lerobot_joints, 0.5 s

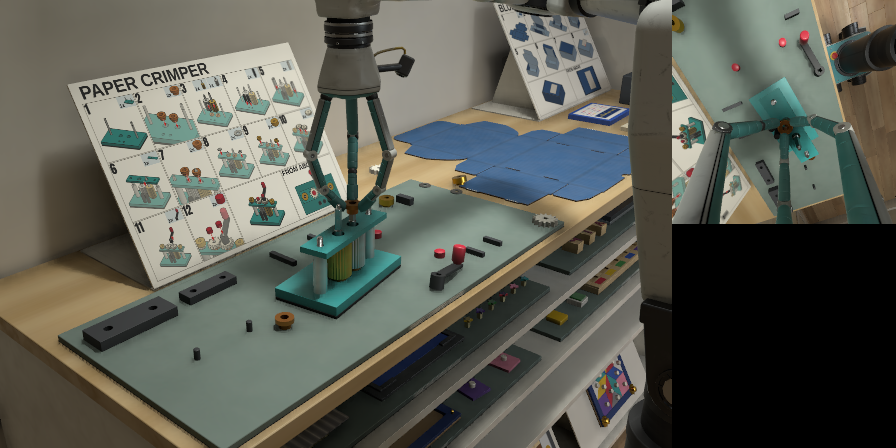R joints 98 25 -84 121 98 -94 -33, 454 29 124, -3 1 -100, -64 77 3, 17, tips 0 -14 199, 14 8 199, -13 8 199. Torso joints 302. Base. Camera -152 692 485, 63 -66 -40, -73 -69 -1
{"j1.pos": 97.7, "j2.pos": 24.9, "j3.pos": -83.9, "j4.pos": 121.4, "j5.pos": 98.1, "j6.pos": -94.1, "j7.pos": -32.6, "grip.pos": 10, "thumb_x.pos": 0.0, "thumb_y.pos": -13.8, "thumb_z.pos": 198.8, "index_x.pos": 14.3, "index_y.pos": 8.4, "index_z.pos": 199.4, "middle_x.pos": -12.5, "middle_y.pos": 7.9, "middle_z.pos": 198.9, "t1.pos": 302.2, "forward.pos": 0.0, "left.pos": 0.0, "turn_left.pos": 0.0}

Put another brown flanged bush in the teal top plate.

{"j1.pos": 97.4, "j2.pos": 24.9, "j3.pos": -84.0, "j4.pos": 121.3, "j5.pos": 97.8, "j6.pos": -94.1, "j7.pos": -32.7, "grip.pos": 2, "thumb_x.pos": 0.5, "thumb_y.pos": -3.3, "thumb_z.pos": 195.6, "index_x.pos": -1.9, "index_y.pos": -1.7, "index_z.pos": 193.3, "middle_x.pos": 2.1, "middle_y.pos": 1.0, "middle_z.pos": 193.7, "t1.pos": 302.1, "forward.pos": 0.0, "left.pos": -0.1, "turn_left.pos": 0.0}
